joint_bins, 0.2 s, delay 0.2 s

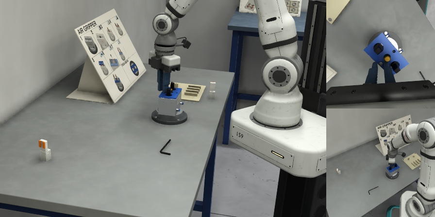R joints 57 14 129 0 37 -60, 268 -323 108, 0 0 -100, -5 100 0, 14. Torso joints 506. Base. Camera 1235 954 681, -56 -74 -37, -80 59 4

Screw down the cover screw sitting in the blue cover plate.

129 129 127 128 129 216 15 128 128 128 128
